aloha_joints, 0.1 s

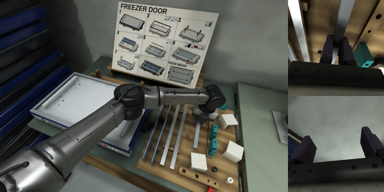R joints 13 109 3 132 115 -90 40, 309 -401 304, 0 0 -100, 0 -100 0, 94. L joints 77 15 -84 58 78 -85 65, 662 105 50, 1 0 -100, 38 -93 0, 15. Torso joints 305. Base. Head 44 48. Camera 217 53 624, 48 46 -75, 69 -72 0
[1.347, 0.262, -1.471, 1.006, 1.358, -1.490, 1.131, 0.16, 0.235, 1.911, 0.054, 2.299, 2.014, -1.566, 0.694, 1.00, 0.305, 0.000, 0.000, 0.000, 0.761, 0.840]

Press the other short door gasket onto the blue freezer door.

[1.359, 0.409, -1.487, 1.237, 1.382, -1.507, 1.215, 0.00, 0.236, 1.911, 0.054, 2.298, 2.015, -1.568, 0.693, 1.00, 0.304, 0.000, 0.000, 0.000, 0.759, 0.840]
